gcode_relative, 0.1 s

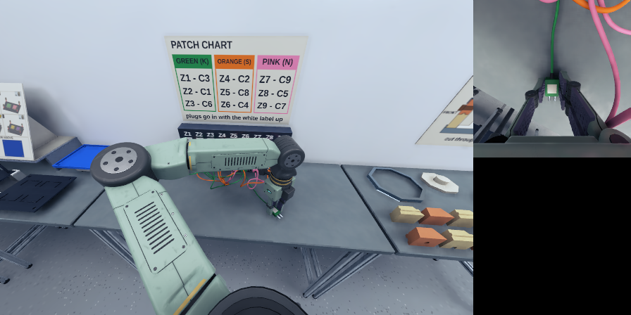R 589 -2 870, 0 -1 -100, 81 -59 0, 24. Base. Camera 238 26 1360, 75 23 -62, 30 -95 0

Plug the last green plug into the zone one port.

G91 G1 X0.4 Y1.9 Z14.2 A0.0 B0.0 C-5.9 S0.0
